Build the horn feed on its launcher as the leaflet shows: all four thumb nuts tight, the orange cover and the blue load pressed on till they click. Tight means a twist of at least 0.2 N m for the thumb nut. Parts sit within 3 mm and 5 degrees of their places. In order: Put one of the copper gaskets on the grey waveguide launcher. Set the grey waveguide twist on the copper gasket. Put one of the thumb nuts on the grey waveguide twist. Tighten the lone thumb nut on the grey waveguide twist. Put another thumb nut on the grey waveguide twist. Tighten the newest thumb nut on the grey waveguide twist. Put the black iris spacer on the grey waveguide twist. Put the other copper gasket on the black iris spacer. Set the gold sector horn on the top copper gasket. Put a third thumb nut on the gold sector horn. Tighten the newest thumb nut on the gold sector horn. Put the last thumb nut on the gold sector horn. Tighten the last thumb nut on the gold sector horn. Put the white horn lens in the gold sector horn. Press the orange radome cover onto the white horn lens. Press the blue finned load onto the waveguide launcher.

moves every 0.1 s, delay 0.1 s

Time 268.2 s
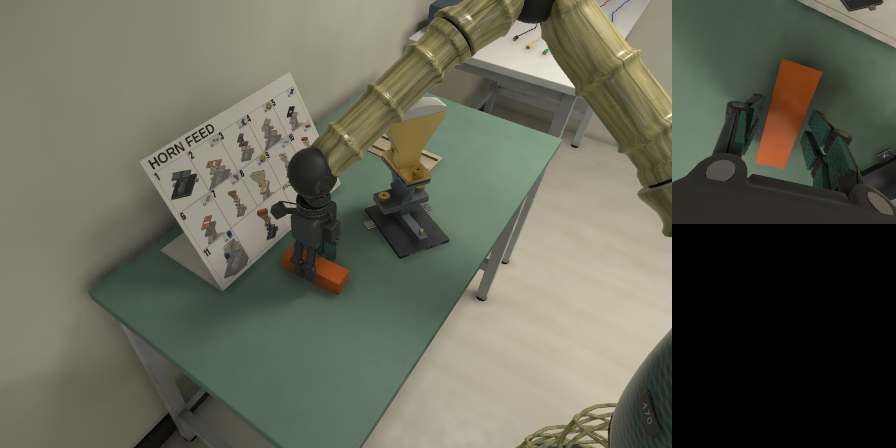C545 R491688411500600500553500585060e583567458

hold
hold
R500500499500500500471
hold
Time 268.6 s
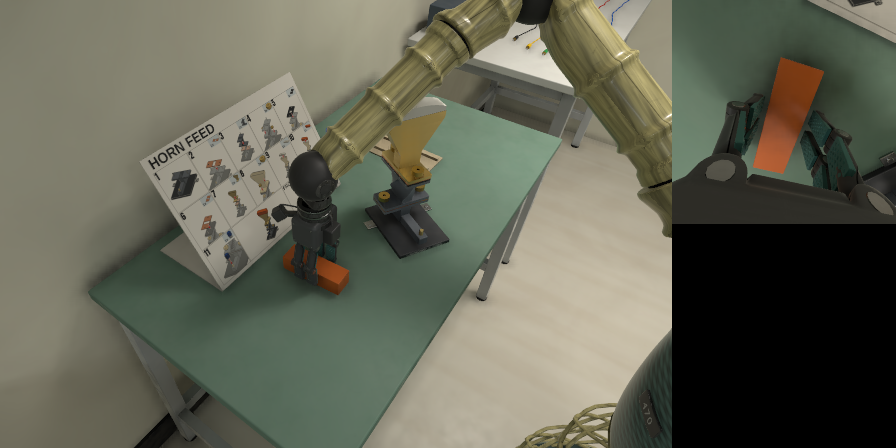C545 R492689411500600500553500585060e583567458

hold
hold
hold
hold
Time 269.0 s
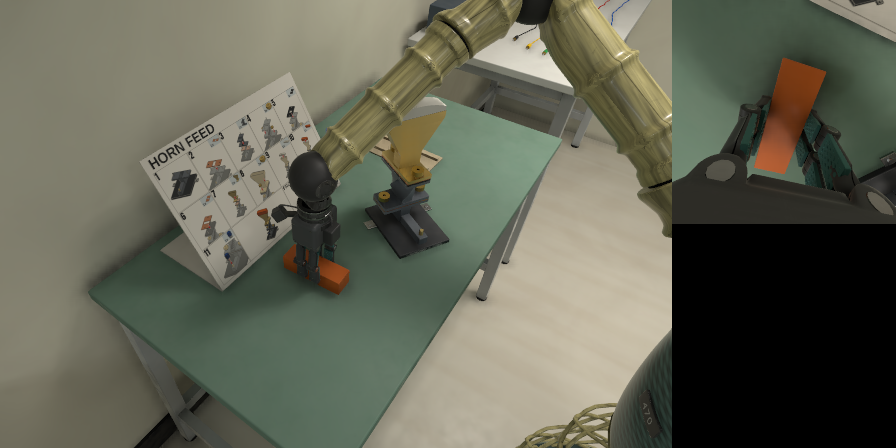C545 R492689411500600500553500585041e583567458

R505485500500498500500
R511468500500495500500e520488506
R519454500500492500500e531485510
R526448500501489500500e538484512
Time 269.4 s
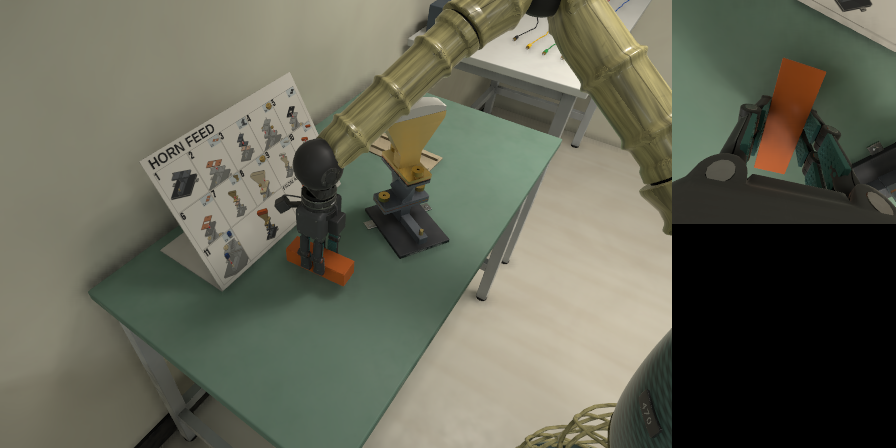C545 R496677411500600500547501588041e591563460

R529446499501488499500e541484513
R531445499500487499500e541486513
R532446500500487499500e542489513
R532446501500487499500e541492512
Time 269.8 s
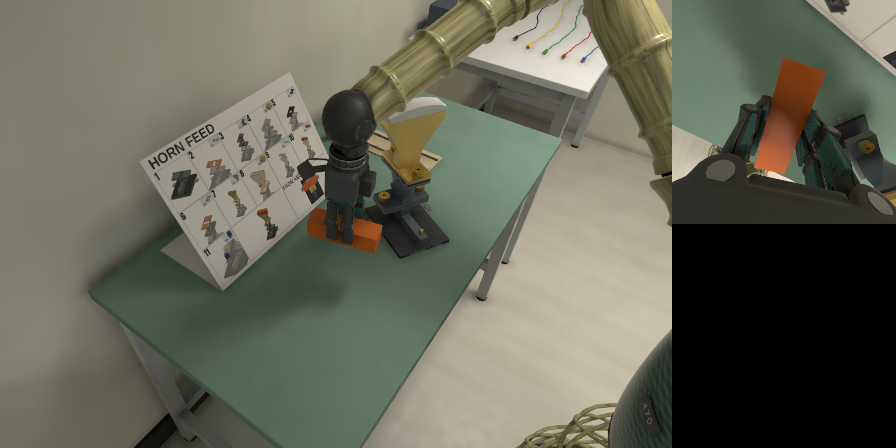C545 R509654411499600500530500595041e609557466

R532446503500486499500e540496512
R532447507500484499500e540499513
R533450515500482499500e540505515
R531452524501481499500e539512518
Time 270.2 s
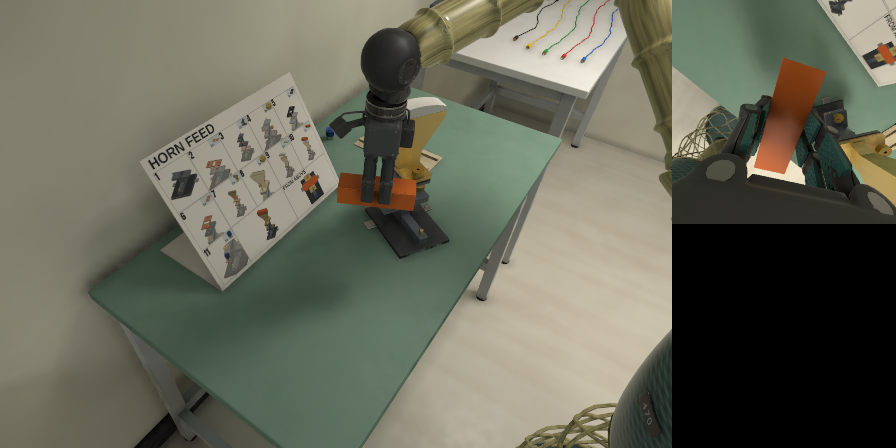C545 R523631415499600500507500600041e628557473

R530457532501480499500e537518520
R527462538500479499500e534525522
R524467540500479499500e524539528
R521472540501480499500e513547529
